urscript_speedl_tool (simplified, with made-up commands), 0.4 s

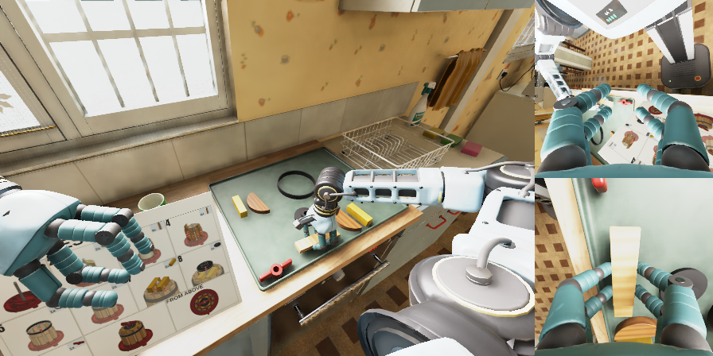R 150 558 380, 0 100 1, -44 -1 90, 25, tips 19 -20 130, 19 21 130, -19 20 130, -19 -21 130. L -175 253 128, 73 67 -11, -64 63 -43, 34, tips 19 25 131, 19 -25 131, -19 -25 131, -19 25 131. Base. Head -34 40. Camera 1507, 0 64 77, 100 0 0

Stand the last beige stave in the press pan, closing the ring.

right: speedl(in_tool([0.146, -0.031, -0.120, 0.20, 0.35, 1.47]), a=5)
right: rq_move(231)
right: set_thumb([0.000, 0.000, 0.000])
right: set_index([0.000, 0.000, 0.000])
right: set_middle([0.000, 0.000, 0.000])
right: set_ring([0.000, 0.000, 0.000])
left: speedl(in_tool([0.000, 0.000, 0.000, 0.00, 0.00, 0.00]), a=5)
left: rq_move(178)
left: set_thumb([0.000, 0.000, 0.000])
left: set_index([0.000, 0.000, 0.000])
left: set_middle([0.000, 0.000, 0.000])
left: set_ring([0.000, 0.000, 0.000])
set_base([0.000, 0.000, 0.000])
set_head([0.00, 0.00])
